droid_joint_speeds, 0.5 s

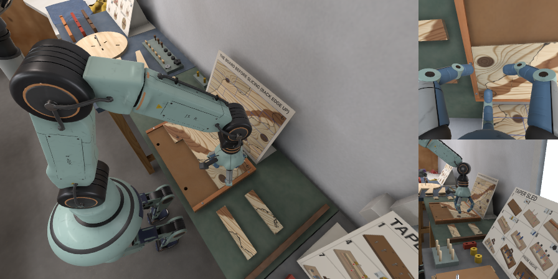R joints 16 4 109 -1 56 -80, 383 -125 56, -4 -6 -100, 43 90 -7, 58, tips 0 -37 139, 32 19 138, -32 19 139. Torso joints 139. Base. Camera 208 -352 693, 23 49 -84, 90 -44 0

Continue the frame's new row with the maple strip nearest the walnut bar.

[0.41, 0.43, -0.61, 0.16, 0.26, 1.15, 0.59, 0.000, 0.000, 0.000, 0.000, 0.000, 0.000, 0.000, 0.000, 0.000, 0.000, 0.000, 0.000, 0.000]
